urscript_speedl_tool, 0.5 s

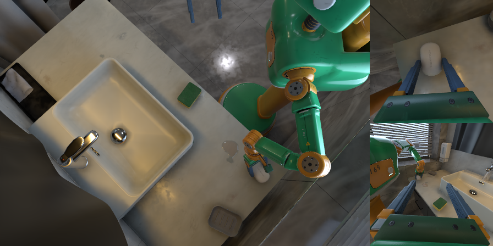R 62 804 512, 15 18 -97, -99 2 -15, 80. L 280 1081 16, 28 87 -41, -83 1 -55, 54. Camera 1109, -1 98 19, 100 1 0

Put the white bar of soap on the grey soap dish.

speedl(in_tool([0.000, 0.000, 0.000, 0.00, 0.00, 0.00]), a=5) # right
rq_move(0) # right
speedl(in_tool([0.011, 0.006, -0.016, 0.01, 0.00, 0.00]), a=5) # left
rq_move(115) # left
